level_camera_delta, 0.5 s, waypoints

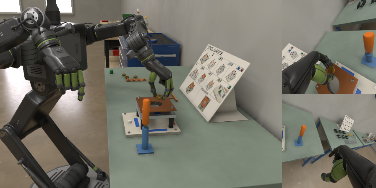R -199 270 667, 1 100 0, 81 -1 -59, 41, tips 15 9 124, 15 85 126, 7 44 74, -10 40 66, -22 39 60. L 80 362 891, 0 100 0, -93 0 37, 20, tips 14 -28 124, 25 -63 126, 6 -63 125, -10 -43 56, -22 -42 51. Base. Camera 517, 1 37 93, 100 -2 0

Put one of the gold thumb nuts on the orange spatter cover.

R500500500500500500499t499500500m500500500r500500500l500500499 L500500500500500500486t502489497i499506499m500505499r500500500l501501500 B502458543
